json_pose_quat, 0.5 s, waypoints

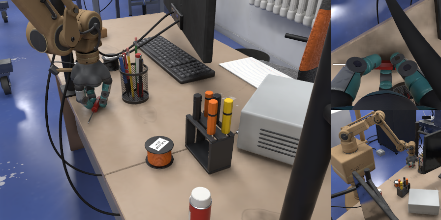R 491 400 24, 0 0 -100, 78 62 0, 22, tips 0 -20 120, 18 10 124, -20 11 125. Camera 415 -420 468, 29 81 -52, 94 -34 -1
{"arm": {"position": [0.491, 0.400, 0.024], "rotation": [0.001, 0.435, 0.900, 0.000], "gripper": 0.022, "thumb": [0.000, -0.020, 0.120], "index": [0.018, 0.010, 0.124], "middle": [-0.020, 0.011, 0.125]}}

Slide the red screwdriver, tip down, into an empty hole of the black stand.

{"arm": {"position": [0.491, 0.401, 0.021], "rotation": [0.000, 0.435, 0.900, -0.001], "gripper": 0.000, "thumb": [0.000, -0.012, 0.114], "index": [0.002, 0.001, 0.111], "middle": [-0.005, 0.004, 0.110]}}
